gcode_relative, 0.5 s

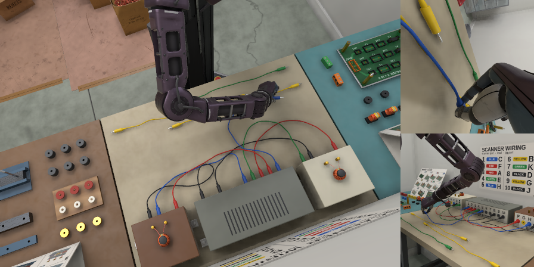R 364 -7 37, 41 46 -79, -75 67 0, 1, tips 12 29 105, 13 49 106, 5 37 55, -8 34 49, -18 34 44. Base. Camera 544 -514 965, -28 23 -93, 72 69 -5

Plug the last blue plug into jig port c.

G91 G1 X36.5 Y-4.8 Z16.4 A-0.1 B-0.4 C-16.0 S0.0
M100 (ring) 0.0 0.7 1.3
